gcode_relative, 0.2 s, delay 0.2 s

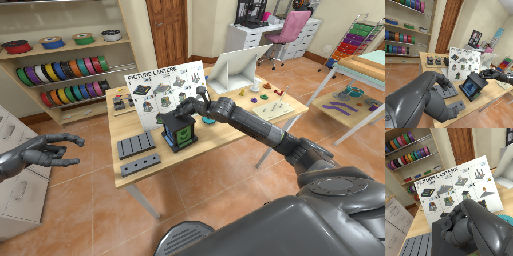R 524 -148 1045, 29 77 -56, 94 -35 -1, 13, tips 15 27 124, 15 64 125, 7 45 63, -10 43 56, -22 41 51. L 402 196 1111, -7 -82 -57, -100 9 0, 50, tips 15 -15 124, 24 -79 126, 6 -80 125, -10 -40 67, -22 -39 60. Base. Head -23 48. Camera 64 -30 1467, 61 -26 -75, -38 -92 0

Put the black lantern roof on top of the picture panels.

T1 G91 G1 X0.2 Y-0.3 Z-4.7 A0.0 B0.0 C0.0 S0.4
T2 G91 G1 X0.0 Y0.0 Z0.0 A0.0 B0.0 C0.0 S50.1
